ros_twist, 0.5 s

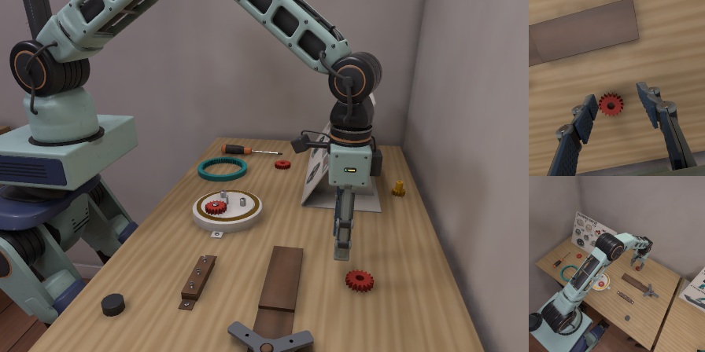R 624 -113 82, 0 1 -100, -4 100 1, 62. Base. Camera 600 -701 466, -17 89 -42, 98 19 -1

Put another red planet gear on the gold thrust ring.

twist: {linear: {x: 0.068, y: -0.032, z: -0.073}, angular: {x: -0.01, y: 0.01, z: -0.10}}
gripper: {position: 0.062}
cmd_vel: {linear: {x: 0.000, y: 0.000}, angular: {z: 0.000}}
